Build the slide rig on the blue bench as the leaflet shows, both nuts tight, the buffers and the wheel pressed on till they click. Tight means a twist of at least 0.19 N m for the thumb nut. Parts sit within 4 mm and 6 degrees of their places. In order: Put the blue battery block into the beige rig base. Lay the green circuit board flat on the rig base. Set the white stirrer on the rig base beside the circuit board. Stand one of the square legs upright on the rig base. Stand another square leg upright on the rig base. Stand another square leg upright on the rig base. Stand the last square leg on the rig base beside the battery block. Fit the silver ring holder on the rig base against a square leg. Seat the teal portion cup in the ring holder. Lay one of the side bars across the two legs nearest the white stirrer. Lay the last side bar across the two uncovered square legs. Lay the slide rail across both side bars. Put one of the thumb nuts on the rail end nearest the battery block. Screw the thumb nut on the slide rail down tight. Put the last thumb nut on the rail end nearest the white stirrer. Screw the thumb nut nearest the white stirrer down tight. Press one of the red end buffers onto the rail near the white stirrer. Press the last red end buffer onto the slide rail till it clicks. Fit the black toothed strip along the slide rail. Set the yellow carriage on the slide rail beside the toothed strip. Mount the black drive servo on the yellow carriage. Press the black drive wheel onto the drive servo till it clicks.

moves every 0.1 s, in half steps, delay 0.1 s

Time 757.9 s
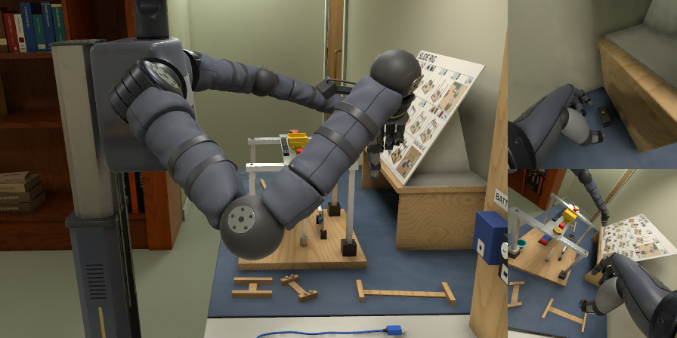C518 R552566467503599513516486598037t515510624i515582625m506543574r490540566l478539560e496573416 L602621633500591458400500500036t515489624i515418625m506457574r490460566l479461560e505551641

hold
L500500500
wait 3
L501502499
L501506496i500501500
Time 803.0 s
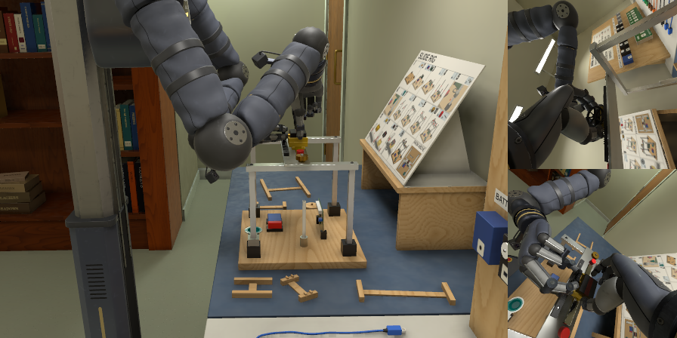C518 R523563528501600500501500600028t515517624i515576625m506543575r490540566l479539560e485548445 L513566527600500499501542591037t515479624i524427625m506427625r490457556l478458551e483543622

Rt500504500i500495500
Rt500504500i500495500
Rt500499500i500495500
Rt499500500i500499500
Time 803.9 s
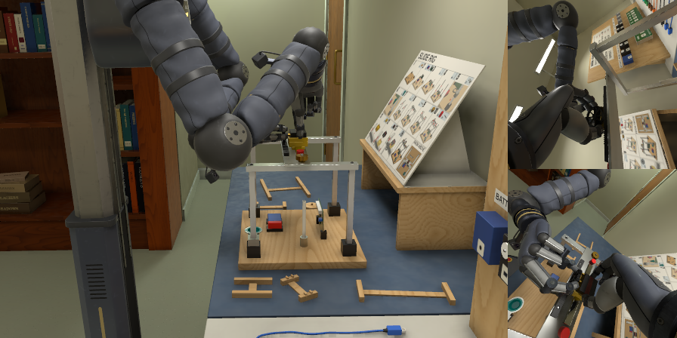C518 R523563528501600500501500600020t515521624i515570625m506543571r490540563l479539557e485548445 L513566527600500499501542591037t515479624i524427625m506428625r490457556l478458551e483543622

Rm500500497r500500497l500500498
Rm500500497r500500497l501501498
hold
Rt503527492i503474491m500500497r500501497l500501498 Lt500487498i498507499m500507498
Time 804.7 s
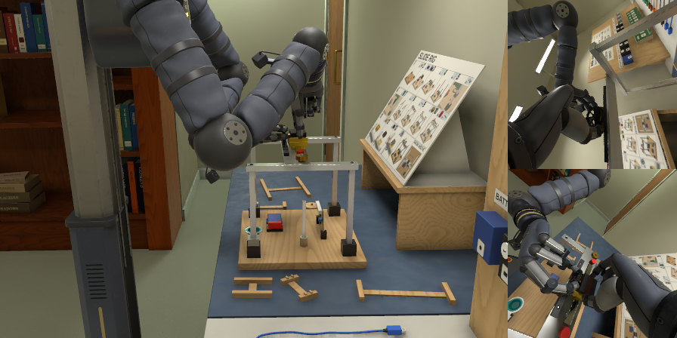C518 R523563528501600500501500600020t515522624i516570625m506544564r490541557l479541552e485548445 L513566527600500499501542591036t515479624i524428625m506428625r490457557l478458552e483543622

L503500500
Rt504528491r500501499l500500499 L503500500t502471491
L504500501
Le508496497
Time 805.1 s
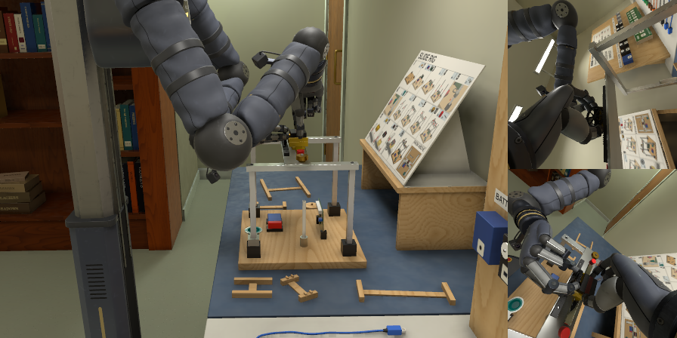C518 R523563528501600500501500600021t515522624i516571625m506545563r490542556l478542551e485548445 L514566527600500498501542591035t515479624i523429625m506428625r490457556l478458551e483543622

hold
R497500500
hold
hold
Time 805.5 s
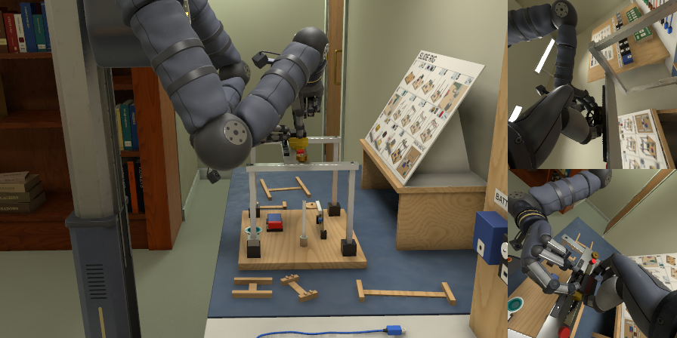C518 R523563528501600500501500600020t516522624i516571625m506545563r490542556l478541551e485548445 L514567528600500499501542591035t515479624i523428625m506428625r490457556l478458551e484542622

L503500500
L504500499
R497500500 L506498500
R496500501 L506498500
L506498500
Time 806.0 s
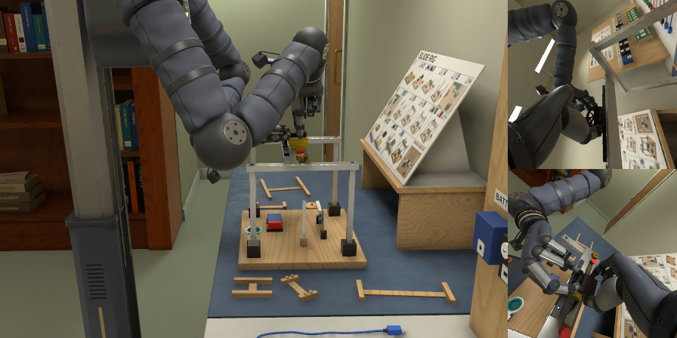C518 R523563528501600500502500600020t515522624i516571625m506545563r490542556l478541551e485548445 L514567527600501498501542591035t515479624i523428625m506428625r490457556l478458551e484542622

R493500502 L508498500
hold
R494500503
hold
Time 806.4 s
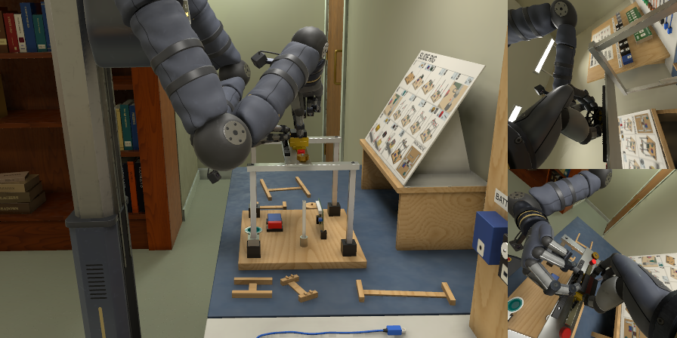C518 R523563528501600500502500600020t514522624i516571625m506545563r490542556l478541551e485548445 L514567527600501498501542591035t515479624i523429625m506428625r490457556l478458551e484542622

Rt506528492r500501500
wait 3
L508498500
Rt507528492
hold
L510498501
R493502502
hold
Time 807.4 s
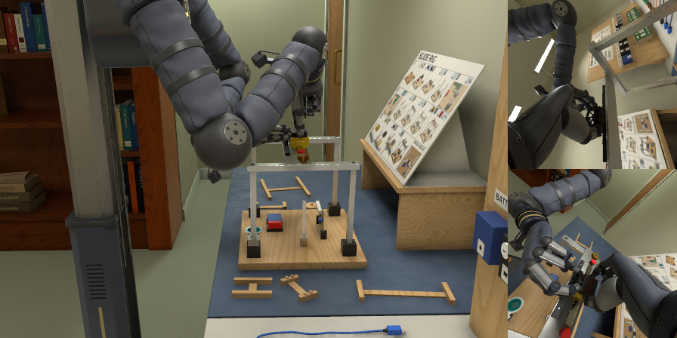C518 R523563528501600500502500600021t514522624i516570625m506545563r490543556l478541551e485548445 L515567527600501498501542591035t515479624i523429625m506428625r490457556l478458551e484542622

L510498501
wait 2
Rt508528491
L508498500
R494502500 L507498501
L504498501
R494500500 L503498500
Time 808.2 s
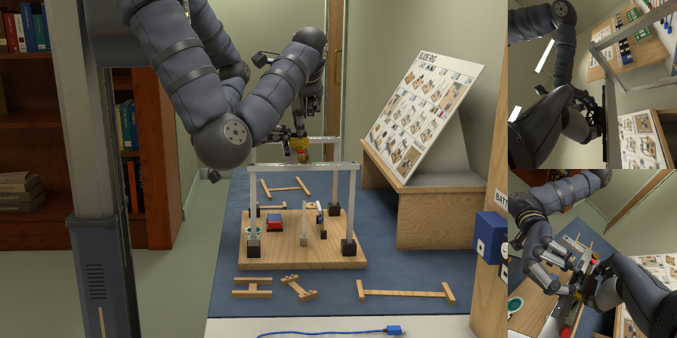C518 R524563528501600500502500600021t516522624i516571625m506545563r490543556l478541551e485548445 L514567527600501498501542591035t515479624i523429625m506428625r490457556l478458551e484542622

L501498501
R497500500 L501498501
hold
L503500500
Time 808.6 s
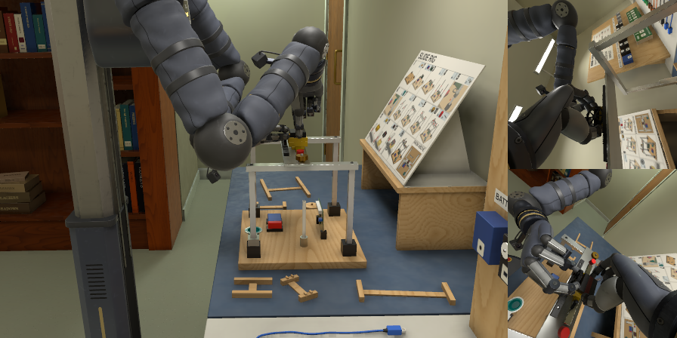C518 R523563528501600500501500600021t517522624i516571625m506545563r490543556l478541551e485548445 L514566528600500498501542591035t515479624i523429625m506428625r490457556l478458551e484542622

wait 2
Lt502475493i499512497m499512497r500500499l500500499
Lt501481496i499509498m500509498
Lt500486497i499507498m500507498
Lt500489498i499505499m500505499
Lt500491498i499504499m500504499
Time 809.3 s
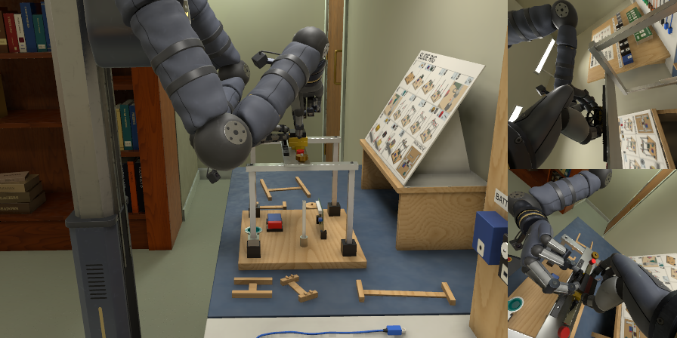C518 R523563528501600500501500600021t517522624i516571625m506545563r490543556l478541551e485548445 L514566528600500498501542591036t515480624i524428625m506428625r490457556l478458550e484542622

L501500499t500492499i500503500m500503500l500500501
Lt500493500r500501501
L499498499t500494500i500502500m500502500r500501502l501501502
L497498500t500494499r500501503l501501502
Rt504528492 L497500500t500495499l501501502
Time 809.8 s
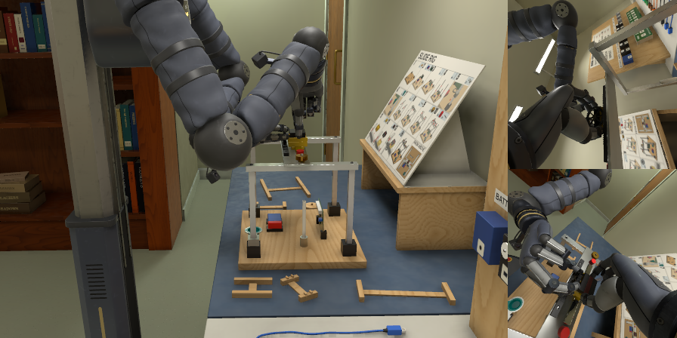C518 R523563527501600500501500600021t518522624i516570625m506545563r490543556l478541551e485548445 L514566527600500499501542591038t515481625i524428625m506428625r490458558l478459552e483542622

L497500500r500501502l500501502
L497500500r500501502
R499500501 L497500500l500500502
L497500500r500500501
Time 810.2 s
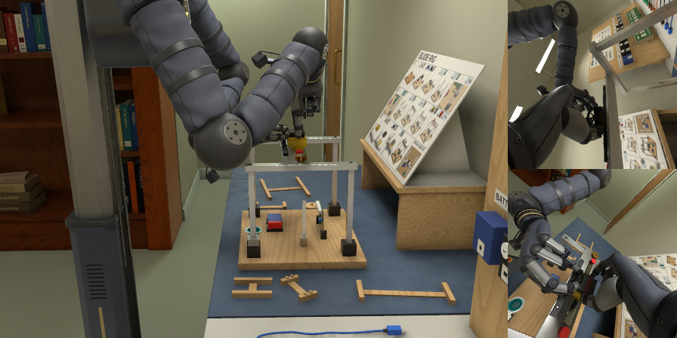C518 R523563528501600500501500600021t518522624i516570625m506545563r490543556l478541551e485548445 L513566527600500499501542591038t515481625i524428625m506428626r490459561l478460555e483542622

Rt502528491 Li499501499r500500501
Lm500501499
hold
Lt500495499i500501500r500500501
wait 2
R501500499
R503500500
R503500500
R503500500
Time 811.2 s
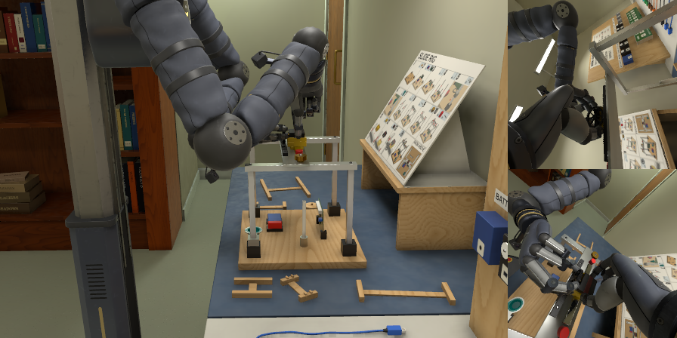C518 R523563528501600500501500600021t518522624i516570625m506545563r490543556l478541551e485548445 L513566527600500499501542591039t515481624i524427625m506427625r490459562l478460556e483542622

R503500500
hold
R501500501
hold
hold
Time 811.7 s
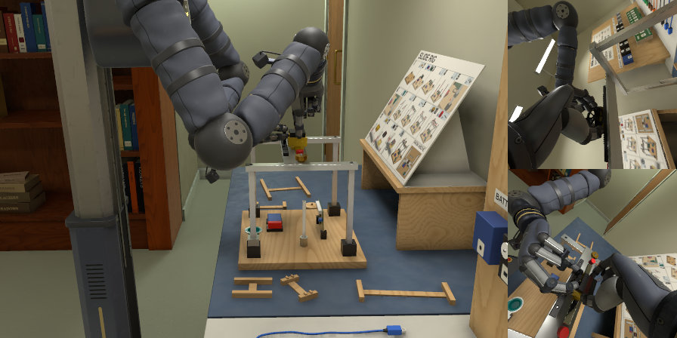C518 R524563528501600500501500600021t518522624i517570625m506545563r490543556l478541551e485548445 L513566527600500499501542591039t515481624i524428625m506427625r490459562l478460556e483542622

Lt501497500
Lt500499500i500501500m500501500
Rt501528491 Lt500501500i500499500m500499500
Lt500502500i500497500m500497500
Lt500503500i500496500m500496500
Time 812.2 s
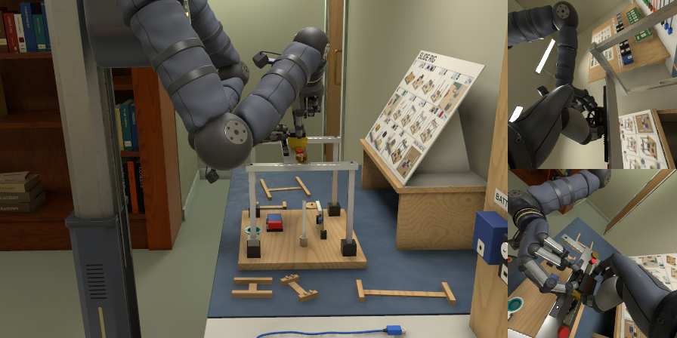C518 R524563528501600500501500600021t518522624i516570625m506545563r490543556l478541551e485548445 L513566527600500498501542591041t515482625i524427625m506427625r490459562l478460556e483543622

R500500500 Lt500504500i500495500m500495500
Lt500503500r500500501l500500501
Lt500501500r500500502l500500502
Li500499500l500501503
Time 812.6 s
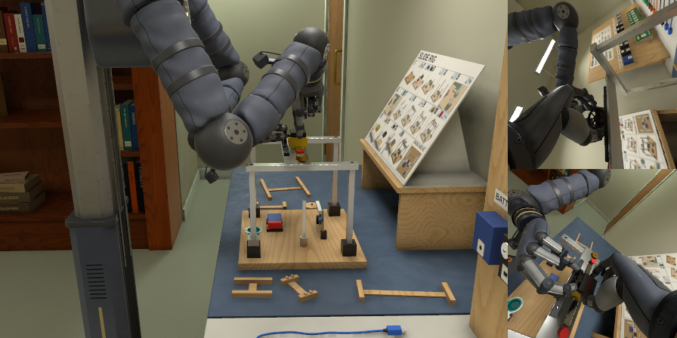C518 R524563528501600500501500600021t517522624i516570625m506545563r490543556l478541551e485548445 L513566527600500499501542591050t515486625i524422625m506421625r490459563l478460556e483543622

L500498500r500500502
L501498499r500501502
L497498500l501500501
L492500500
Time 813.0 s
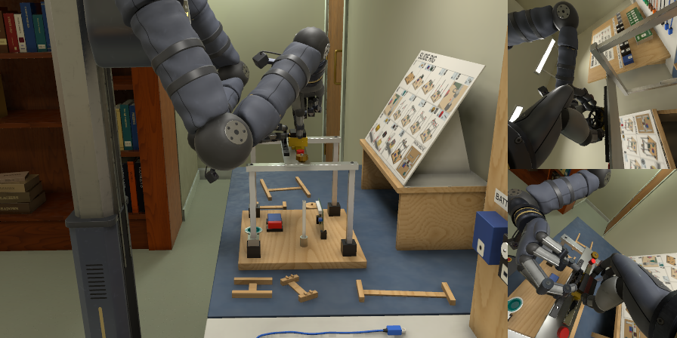C518 R524563528501600500501500600021t517522624i516570625m506545563r490543556l478541551e485548445 L513566527600500499501542591050t515486625i524421625m506421625r490460565l478461559e483543622

L487500502
L489500500
L489500500
L489500500t500501500i500498500m500498500
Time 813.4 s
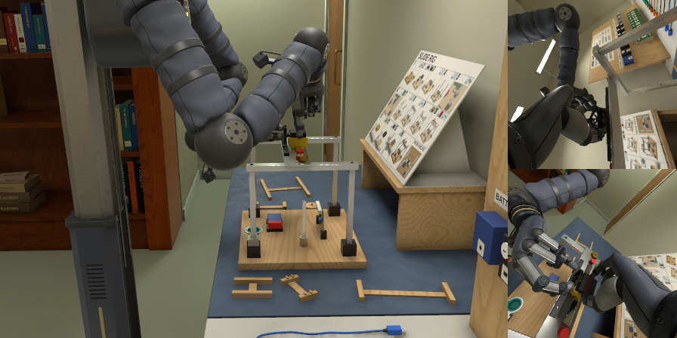C518 R524563528501600500501500600021t517522624i516570625m506545563r490543556l478541551e485548445 L511566527600500499501542591050t515486625i524421625m506421625r490460566l479461559e482543622

L484498499
L479496499t500504500i500496500m500496500
L475490506i500496500m500496500e494500503
Rt501527491i503472490 L473484513t501503500e496496510
